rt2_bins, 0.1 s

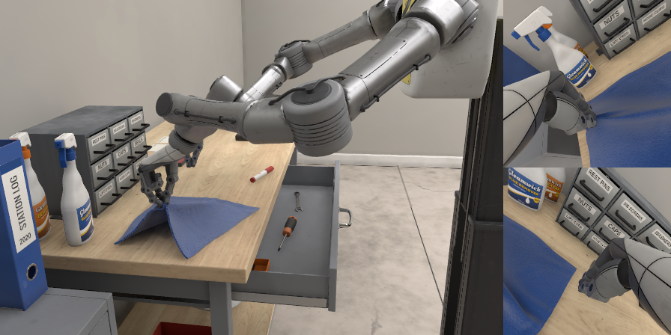R 711 13 265, 0 0 -100, 100 6 0, 0, tips 18 47 134, 21 56 136, 5 44 130, -11 46 60. L 694 297 265, 0 0 -100, -100 -6 0, 0, tips 17 -43 135, 22 -53 135, 5 -54 135, -12 -47 60. Camera 282 1288 688, 18 -93 -32, -98 -18 -3

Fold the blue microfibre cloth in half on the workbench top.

0 133 128 140 128 128 128 255 130 126 129 129 130 129 128 128 128 127 129 127 134 129 140 128 128 128 255 128 128 128 128 128 128 128 128 128 128 128 128
